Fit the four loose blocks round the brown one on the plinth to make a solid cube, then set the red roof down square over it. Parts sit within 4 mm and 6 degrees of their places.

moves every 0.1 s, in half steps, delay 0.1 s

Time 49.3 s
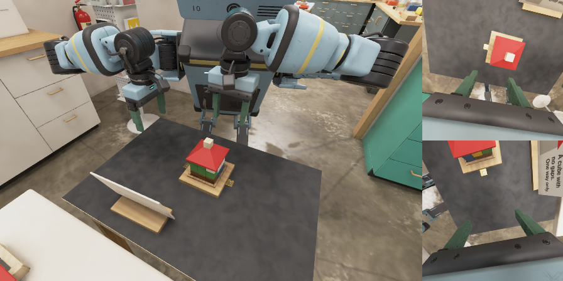C542 R455589370500600500456500410096e388554402 L516575357499600499410500544066e589537356

L562492521
L532512511
L512512504
hold
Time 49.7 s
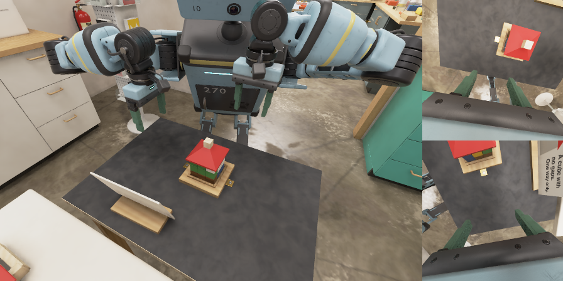C542 R455589370500600500456500410096e388554402 L528573361499600499410500544066e603537359

hold
hold
hold
hold
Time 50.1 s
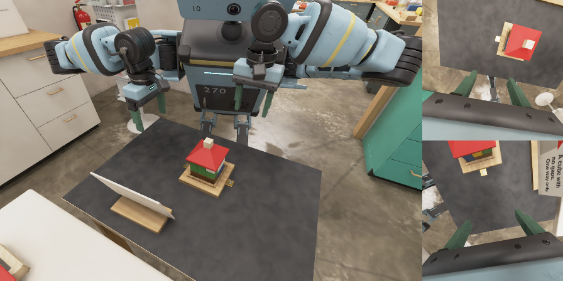C542 R455589370500600500456500410096e388554402 L528573361500600499410500544066e603537359

hold
hold
hold
hold
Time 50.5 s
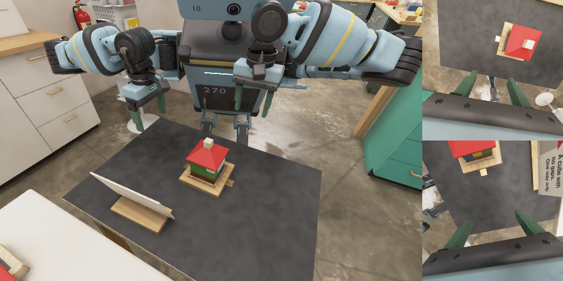C542 R455589370500600500456500410096e388554402 L528573361500600499410500544066e603537359

done
